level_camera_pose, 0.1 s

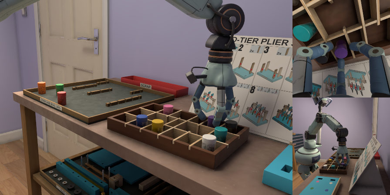R 190 226 663, 0 100 0, 1 0 100, 42, tips 0 -29 147, 25 15 146, -26 14 146. Base. Camera 280, 1 26 97, 100 -4 0
R547557416500600500501500600042t500500500i500500500m500500500 B500500500

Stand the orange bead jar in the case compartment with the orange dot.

R547556416500600500501500600043t500499500m499500500
